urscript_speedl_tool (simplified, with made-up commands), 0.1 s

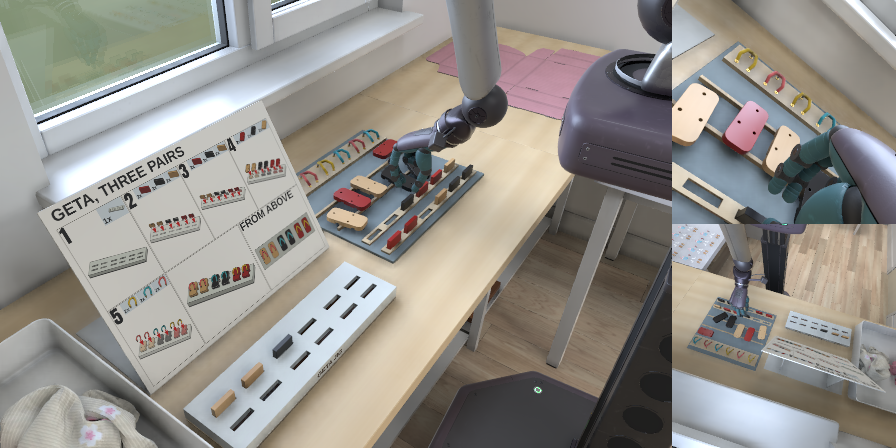R 145 630 947, -4 100 3, -79 -5 61, 19, tips 15 30 125, 23 63 125, 7 64 125, -10 40 66, -21 39 60. Base. Camera 703, 0 61 79, 100 0 0

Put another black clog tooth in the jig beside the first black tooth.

speedl(in_tool([-0.002, 0.002, 0.025, 0.00, 0.00, 0.00]), a=5)
rq_move(204)
set_thumb([0.000, 0.000, 0.000])
set_index([0.000, 0.000, 0.000])
set_middle([0.000, 0.000, 0.000])
set_ring([0.000, 0.000, 0.000])
set_little([0.000, 0.000, 0.000])
set_base([0.000, 0.000, 0.00])
